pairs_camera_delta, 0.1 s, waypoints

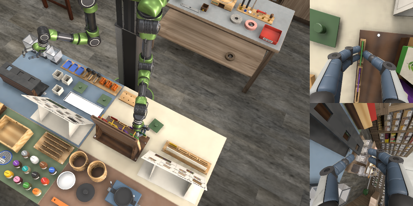R -895 -330 1880, -84 49 23, -40 -28 -87, 32, tips 0 -25 145, 12 23 146, -12 24 147. L -90 213 1888, 17 52 84, -47 79 -40, 4, tips 0 11 145, 12 -10 147, -12 -10 147. Base. Camera 2602, 8 -49 -87

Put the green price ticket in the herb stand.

R: position x=+0 y=+0 z=+0 rotation rx=+0.3 ry=-0.2 rz=-0.3 grip=+1 thumb thumb_x=+0 thumb_y=+0 thumb_z=+1 index index_x=+0 index_y=+0 index_z=+0 middle middle_x=+0 middle_y=+0 middle_z=+0 | L: position x=+0 y=+0 z=-1 rotation rx=+0.1 ry=-0.1 rz=+0.1 grip=+12 thumb thumb_x=+0 thumb_y=+6 thumb_z=+0 index index_x=+0 index_y=-7 index_z=+0 middle middle_x=+0 middle_y=-6 middle_z=+0 | base forward=+0 left=+0 turn_left=+0.0
